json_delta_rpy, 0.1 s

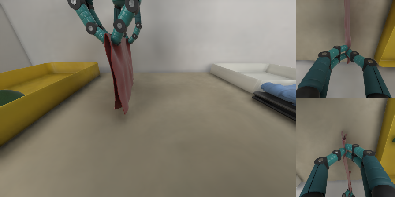R 396 64 165, 0 0 -100, 0 100 0, 0, tips 0 -9 146, 12 5 146, -12 5 147. L 620 67 164, 0 0 -100, -1 100 0, 0, tips 0 9 146, 12 -3 147, -12 -3 147. Base. Head 0 29. Camera 187 0 155, 88 0 -48, 0 -100 0

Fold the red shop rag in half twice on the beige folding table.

{"right": {"position": {"x": -1.2, "y": 8.3, "z": 0.1}, "rotation": {"roll": -0.2, "pitch": 0.0, "yaw": 0.0}}, "left": {"position": {"x": -1.5, "y": 8.6, "z": 0.6}}}
